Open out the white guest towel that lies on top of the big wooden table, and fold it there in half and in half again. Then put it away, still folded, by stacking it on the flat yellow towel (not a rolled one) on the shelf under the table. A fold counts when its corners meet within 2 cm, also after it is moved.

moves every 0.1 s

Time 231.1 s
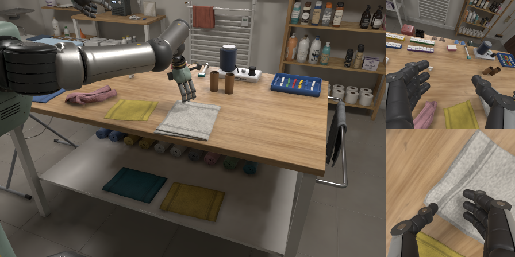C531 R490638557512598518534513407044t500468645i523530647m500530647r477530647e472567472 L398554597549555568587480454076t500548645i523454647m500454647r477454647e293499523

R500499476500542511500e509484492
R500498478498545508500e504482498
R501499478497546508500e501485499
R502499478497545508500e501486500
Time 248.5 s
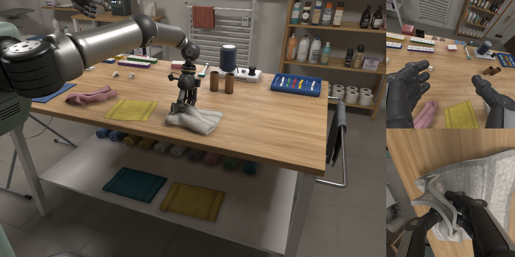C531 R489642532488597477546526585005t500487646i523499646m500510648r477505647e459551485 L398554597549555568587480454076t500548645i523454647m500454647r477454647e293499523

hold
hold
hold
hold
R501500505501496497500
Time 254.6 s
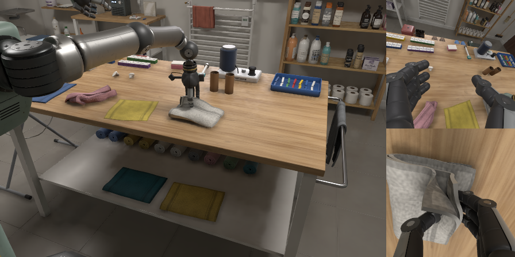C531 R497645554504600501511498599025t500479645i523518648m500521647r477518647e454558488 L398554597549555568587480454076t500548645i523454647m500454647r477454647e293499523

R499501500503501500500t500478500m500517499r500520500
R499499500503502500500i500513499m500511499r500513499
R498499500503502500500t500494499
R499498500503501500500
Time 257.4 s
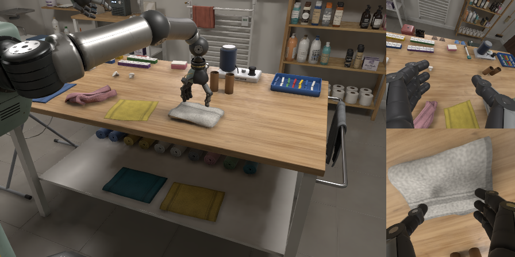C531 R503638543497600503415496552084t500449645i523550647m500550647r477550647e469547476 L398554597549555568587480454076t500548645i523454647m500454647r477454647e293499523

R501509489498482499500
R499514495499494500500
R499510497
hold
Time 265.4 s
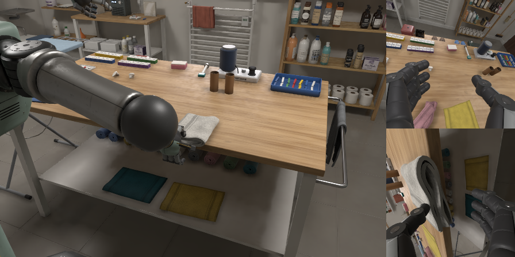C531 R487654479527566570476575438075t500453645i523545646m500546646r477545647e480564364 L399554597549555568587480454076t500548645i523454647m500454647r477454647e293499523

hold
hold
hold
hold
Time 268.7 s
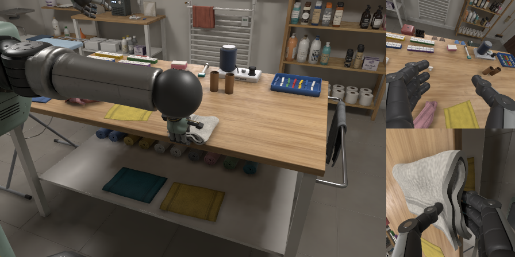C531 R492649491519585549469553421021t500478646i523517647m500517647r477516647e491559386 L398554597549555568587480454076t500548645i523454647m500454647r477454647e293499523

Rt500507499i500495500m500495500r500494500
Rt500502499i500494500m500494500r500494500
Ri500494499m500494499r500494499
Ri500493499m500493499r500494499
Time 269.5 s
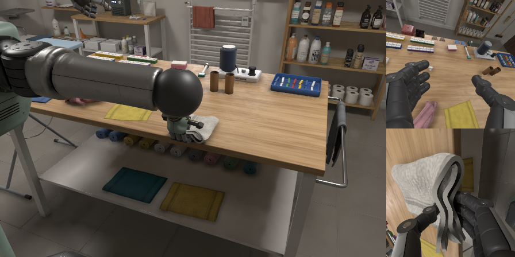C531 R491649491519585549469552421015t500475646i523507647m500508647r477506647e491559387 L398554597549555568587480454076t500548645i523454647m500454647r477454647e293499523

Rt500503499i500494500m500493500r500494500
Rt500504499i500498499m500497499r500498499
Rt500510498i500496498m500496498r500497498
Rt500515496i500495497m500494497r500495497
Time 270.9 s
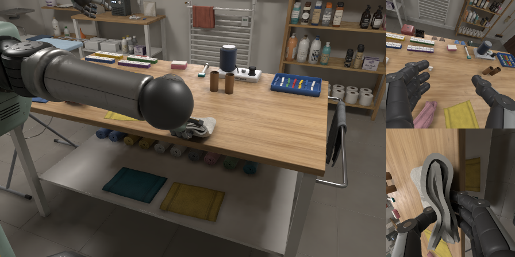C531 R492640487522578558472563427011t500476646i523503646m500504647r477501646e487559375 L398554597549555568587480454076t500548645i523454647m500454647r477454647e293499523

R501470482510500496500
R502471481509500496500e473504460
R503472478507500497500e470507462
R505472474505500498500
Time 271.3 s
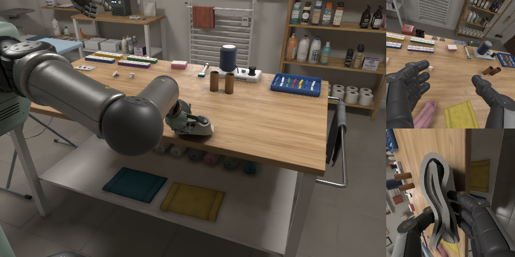C531 R494627478526570567475572435010t500476646i523503646m500504647r477501646e474561357 L398554597549555568587480454076t500548645i523454647m500454647r477454647e293499523

R505473471504500499500
R505476470503500499500
R504488469503500499500
R501501470503500499500e466504477
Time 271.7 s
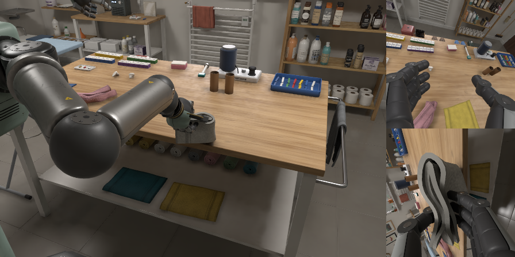C531 R496620464527566570476575438010t500476646i523503646m500504647r477501646e459561343 L398554597549555568587480454076t500548645i523454647m500454647r477454647e293499523

R499514476503500499500e471510482
R497524483e481511490
R495533492502500499500e491513497
R493538499503500499500e497517501
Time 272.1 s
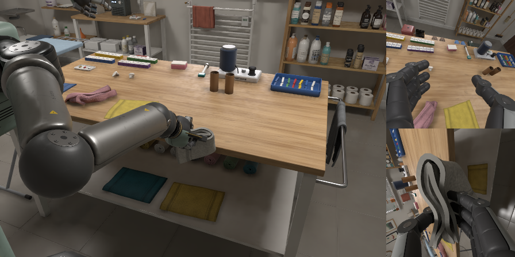C531 R495632458528564572477577441010t500476646i523503646m500504646r477501646e450565338 L398554597549555568587480454076t500548645i523454647m500454647r477454647e293499523

R492535503e504513504
R493527504502500499500e512502508
R496514502
R498504500
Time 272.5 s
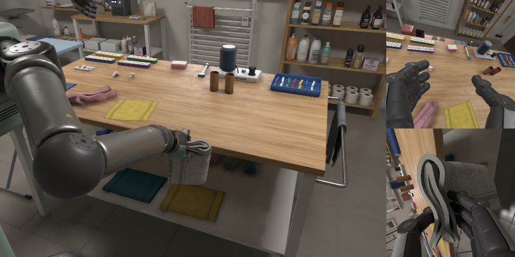C531 R494643460528562573477578442010t500476646i523503646m500504646r477501646e453568339 L398554597549555568587480454076t500548645i523454647m500454647r477454647e293500523

hold
hold
R499499499
hold
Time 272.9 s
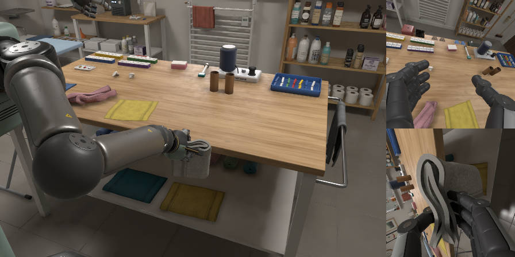C531 R493643460528562573477578442010t500476646i523503646m500504646r477501646e453568339 L398554597549555568587480454076t500548645i523454647m500454647r477454647e293500523

hold
hold
R498501500 L498502499
R498505500e502506501 L498506499e501507501
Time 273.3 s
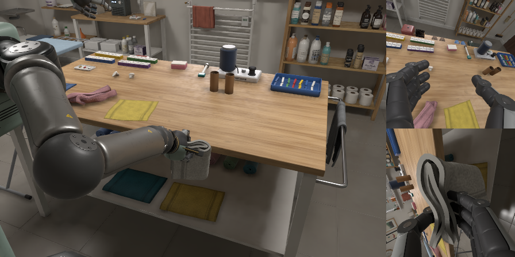C531 R493643460528562573477579442010t500476646i523503646m500504646r477501646e453568340 L398555597549555568587480454076t500548645i523454647m500454647r477454647e293500523

R499510499e501512501 L498511500e501512500
R499514499e500516500 L499514500e501516500
R499517499e501519501 L499517499e501519501
R499521500e502521501 L498522499e501521501
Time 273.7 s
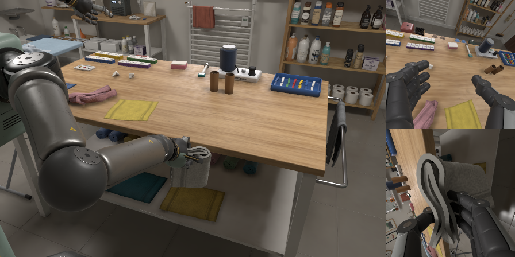C531 R493651460528562573477578442010t500476646i523503646m500504646r477501646e453574340 L398563597549555568587480454076t500548645i523454647m500454647r477454647e293506523

R499524500e502523502 L498524499e501522502
R499521499e501521501 L499520499e501521501
R499520499e501520501 L499520499e501521501
R499517499e501520500 L498517499e501520500
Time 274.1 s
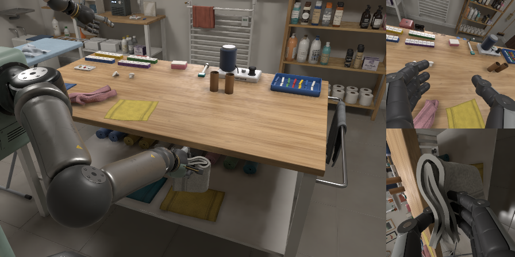C531 R493661460528562573477578442010t500476646i523503646m500504646r477501646e453584340 L398573597549555568587480454076t500548645i523454647m500454647r477454647e293516524

R499519499e501521501 L498519499e501521500
R498520499e501522501 L498520500e501521501
R499518500e501521501 L498520500e501520501
R499517500e501520500 L498518500e501520500
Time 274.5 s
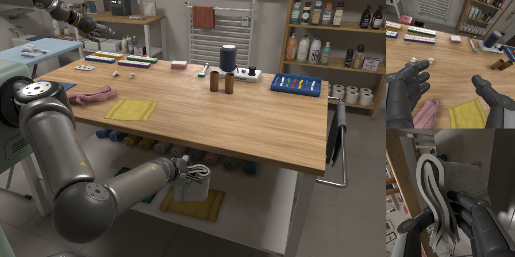C531 R493670460528562573477579442010t500476646i523503646m500504646r477501646e453593340 L398582597548555568587480454076t500548645i523454647m500454647r477454647e293525524

R499519499e501521500 L499519499e501521500
R499520499e501522501 L499520499e501522501
R499519500e500522501 L499519499e501521501
R499518500e501521500 L498518499e501520500
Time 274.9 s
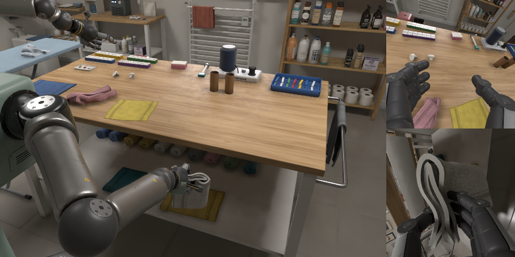C531 R493679460528562573477579442010t500476646i523503646m500504646r477501646e453602340 L398591597549555568587480454076t500548645i523454647m500454647r477454647e293534524

R499519499e501521500 L498519499e501521500
R499520499e501522500 L498521499e501522500
R499520500e500523500 L499521500e501522500
R499521500e501522501 L499521500e501522501
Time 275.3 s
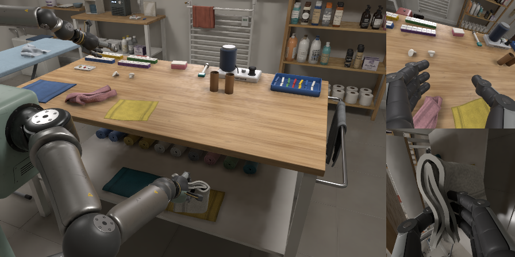C531 R493689460528562573477579442010t500476646i523503646m500504646r477501646e453611340 L398600597549555568587480454076t500548645i523454647m500454647r477454647e293543524

R499520499e501521501 L499520499e501521501
R499518499e500520500 L498519499e501520500
R499519499e500521500 L498519499e501521500
R499519500e501522500 L499519499e501521500
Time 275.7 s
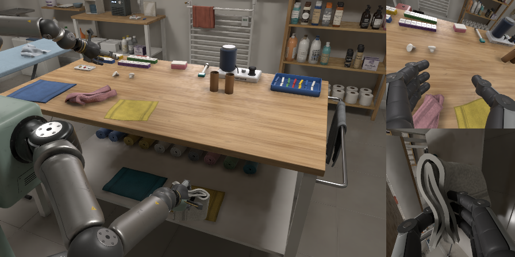C531 R493698460528562573477578442010t500476646i523503646m500504646r477501646e453620340 L398610597549555568587480454076t500548645i523454647m500454647r477454647e293552524

R499520500e501522501 L499520500e501522501
R499520500e501522501 L499520500e501522501
R499518499e500521500 L498519499e501521500
R499515499e499520499 L498516499e500520499
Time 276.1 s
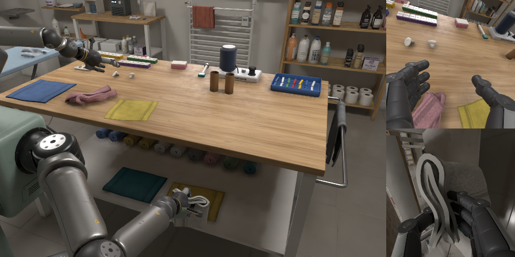C531 R493707460528562573477578442010t500476646i523503646m500504646r477501646e453630340 L398619597549555568587480454076t500548645i523454647m500454647r477454647e293562524

R499512499e499518499 L498512499e501517499
R499508500e500512500 L499508500e501511499
Re501505501 Le501505500
hold
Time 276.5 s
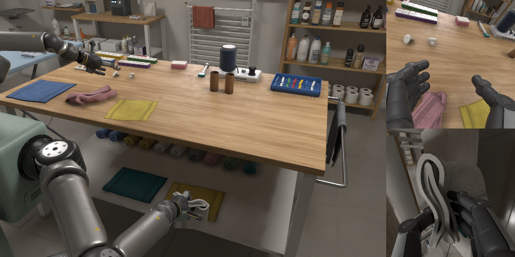C531 R493710460528562573477578442010t500476646i523503646m500504646r477501646e453635339 L398621597549555568587480454076t500548645i523454647m500454647r477454647e293567523

hold
hold
hold
hold
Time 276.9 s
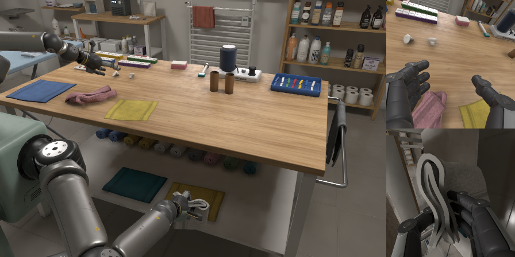C531 R493710460528562573477578442010t500476646i523503646m500504646r477501646e453635340 L398621597549555568587480454076t500548645i523454647m500454647r477454647e293567523

hold
hold
R500499500
R503498499
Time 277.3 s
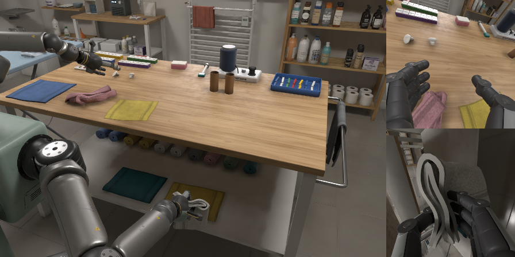C531 R494710460528562573477578442010t500476646i523503646m500504646r477501646e453635340 L398622597549555568587480454076t500548645i523454647m500454647r477454647e293567523

R506497499e507491503
R509496500e511487505
R511495500501501499500e512486507
R512494502502501499500e514483508
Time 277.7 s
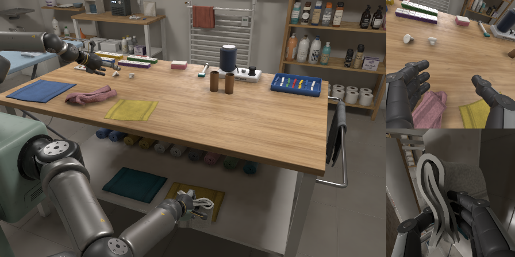C531 R498708460529561573477579443010t500476646i523503646m500504646r477501646e457630341 L398622597548555568587480454076t500548645i523454647m500454647r477454647e293567523

R512494504502500499500e518480512
R512494507e520480515 Le501499500
R511495510502499499500e521481517
R509495514502499499500e523483521
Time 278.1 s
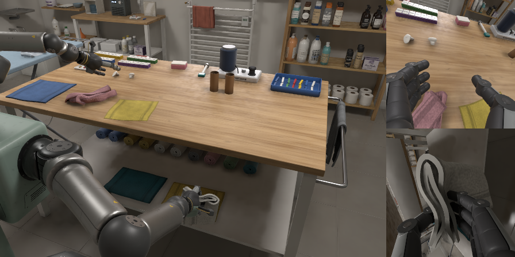C531 R504706464529559575479581445010t500476646i523503646m500504646r477501646e465621348 L398622597548555568587480454076t500548645i523454647m500454647r477454647e293567523

R506497517502499499500e524485524
R502499519503499498500e525487527
R498502520e524491529
R494504522502500499500e523496529
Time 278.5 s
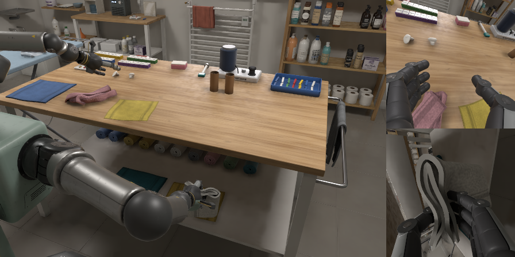C531 R504707473528557577480582447010t500476646i523502646m500504646r477501646e476615359 L398622597548555568587480454076t500548645i523454647m500454647r477454647e293567523

R490507523503500499500e522502530
R488509521e520505529
R485512519502501499500e518510528
R484513517503502498500e517514527
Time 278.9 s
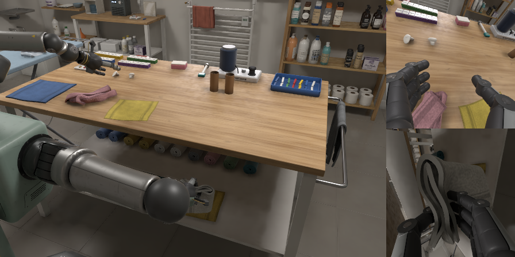C531 R499712483530554579481584450010t500476646i523502646m500504646r477501646e484617371 L398622597548555568587480454076t500548645i523454647m500454647r477454647e293566523

R482514514503502498500e514518525
R483514511502503499500e510519521
R483514508502504499500e508521519
R485513505502504499500
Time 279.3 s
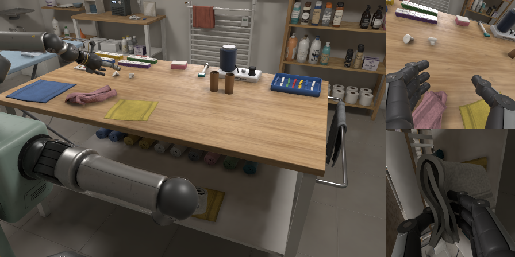C531 R491718487534551579480586453010t500476646i523502646m500504646r477501646e489625381 L398622597549555568587480454076t500548645i523454647m500454647r477454647e293567523

R487511503501504499500
R489510501501503499500
R490508501501503499500
R493506500501503500500
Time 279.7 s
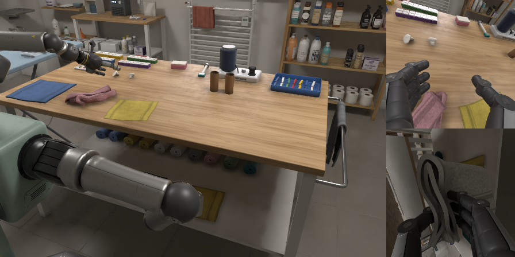C531 R487723488538550577478587455010t500476646i523502646m500504646r477501646e491633386 L398622597549555568587480454076t500548645i523454647m500454647r477454647e293567523

R494504499501502500500
hold
hold
hold
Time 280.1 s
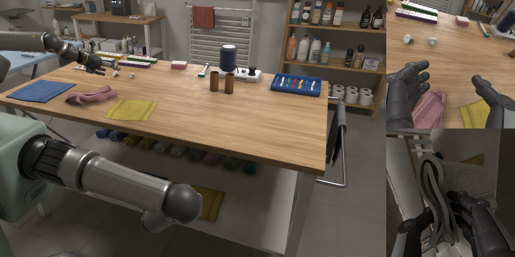C531 R486724488540550577477587456010t500476646i523502646m500504646r477501646e491636387 L398622597549555568587480454076t500548645i523454647m500454647r477454647e293567523

hold
hold
hold
hold
hold
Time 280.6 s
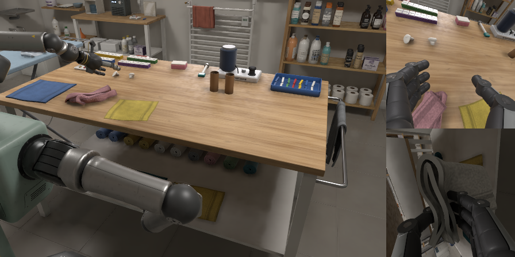C531 R486724488539550577477587456010t500476646i523502646m500504646r477501646e491636387 L398622597549555568587480454076t500548645i523454647m500454647r477454647e293567523

hold
hold
R501501511501501499500
R503505524503502498500
R505509535504502498500
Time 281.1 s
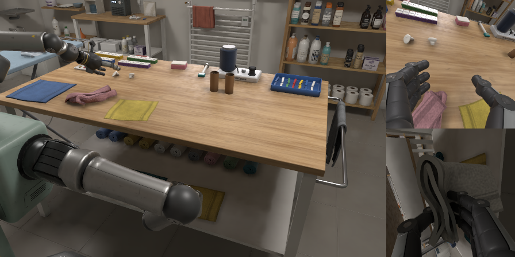C531 R487725493541548578478588458010t500476646i523502646m500504646r477501646e491640391 L398622597549555568587480454076t500548645i523454647m500454647r477454647e293567523

R506510543505503497500
R506510547505504497500
R506510547505504497500
R506510546505503497500 L498499499
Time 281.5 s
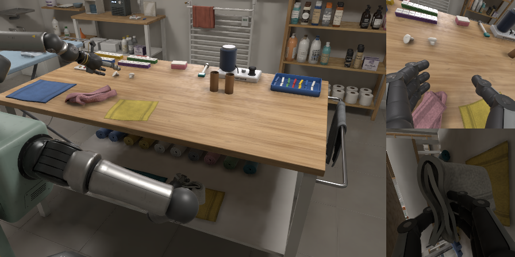C531 R491730513547541579479591465010t500476646i523502646m500504646r477501646e489654404 L398622597549555568587480454076t500548645i523454647m500454647r477454647e293566523

R506510547505503497500e490529538
R507509545505504497500e488525538
R507508544504503497500
R507508543503503498500
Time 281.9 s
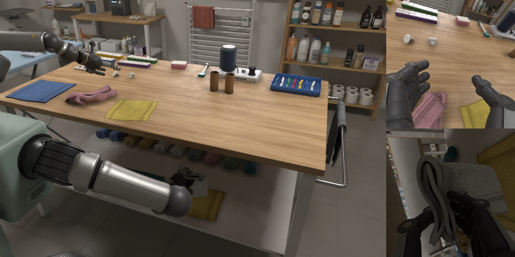C531 R494735534552533579482594472010t500476646i523502646m500504646r477501646e484666421 L398622597548555568587480454076t500548645i523454647m500454647r477454647e293566523

R507507543502503498500
R507506543502503498500
R507506543502504499500
R506507542502503499500
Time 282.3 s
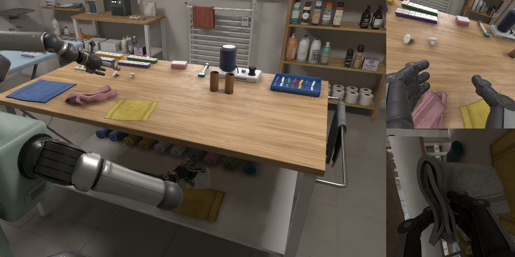C531 R498739553557530577482596476010t500476646i523502646m500504646r477501646e476674436 L398622597548555568587480454076t500548645i523454647m500454647r477454647e293566523

R506506539502503498500
R505503530
R503502520501502499500
R502500509
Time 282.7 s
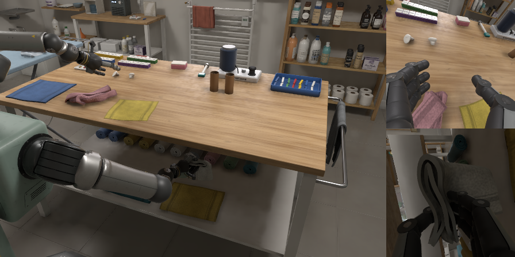C531 R500742567560527575483596479010t500476646i523502646m500504646r477501646e466678449 L398622597549555568587480454076t500548645i523454647m500454647r477454647e293566523

hold
hold
hold
hold
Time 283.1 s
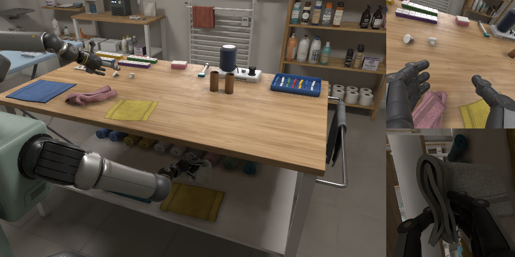C531 R500742567560527575483596479010t500476646i523502646m500504646r477501646e466678450 L398622597549555568587480454076t500548645i523454647m500454647r477454647e293566523

hold
hold
hold
hold
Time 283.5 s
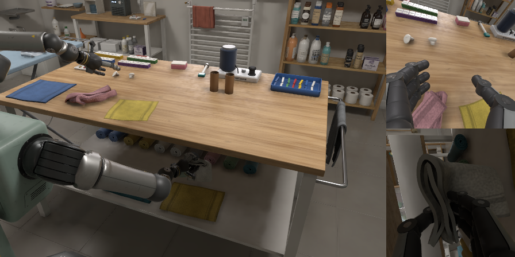C531 R500742567560527575483596479010t500476646i523502646m500504646r477501646e466678450 L398622597549555568587480454076t500548645i523454647m500454647r477454647e293566523

hold
hold
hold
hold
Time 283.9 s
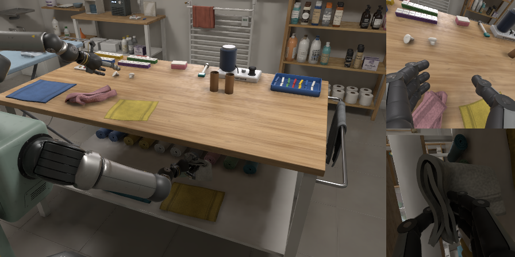C531 R500742567560527575483596479010t500476646i523502646m500504646r477501646e466678450 L398622597549555568587480454076t500548645i523454647m500454647r477454647e293566523

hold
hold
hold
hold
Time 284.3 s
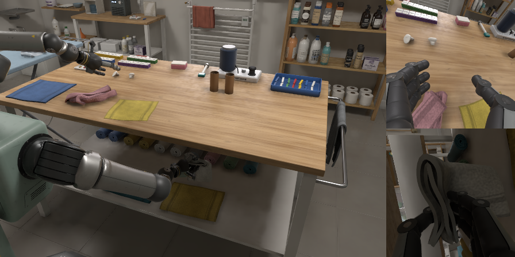C531 R500742567560527575483596479010t500476646i523502646m500504646r477501646e466678450 L398622597549555568587480454076t500548645i523454647m500454647r477454647e293566523

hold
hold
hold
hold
